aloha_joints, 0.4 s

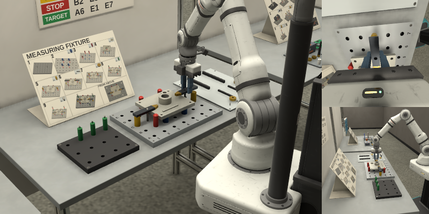R joints 34 32 106 0 42 -110, 488 -292 92, 0 1 -100, -97 25 0, 24. Torso joints 535. Camera -390 1185 949, 49 -72 -48, -83 -56 0
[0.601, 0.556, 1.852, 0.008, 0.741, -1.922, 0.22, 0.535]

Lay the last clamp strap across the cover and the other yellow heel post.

[0.601, 0.569, 1.854, 0.008, 0.725, -1.923, 0.00, 0.535]
